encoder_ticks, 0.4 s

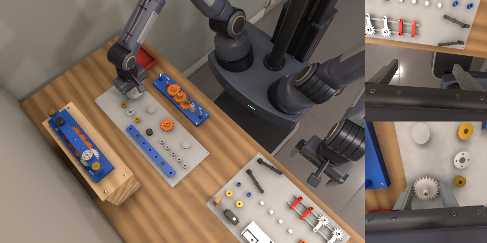R joints 2 27 -1 91 -22 63 -79, 489 -271 23, 0 0 -100, 100 -5 0, 50. L joints 11 -4 1 98 -20 83 -8, 342 354 170, 0 0 -100, 0 -100 0, 110. Torso joints 381. Base. Camera 723 279 990, -26 -32 -91, -71 70 -4
2067,2360,2035,3085,1795,2759,1144,50,2172,1997,2063,3165,1823,2996,1959,110,381,0,0,2048

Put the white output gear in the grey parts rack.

2070,2360,2037,3087,1798,2754,1141,62,2172,1997,2063,3164,1823,2996,1959,110,381,0,0,2048
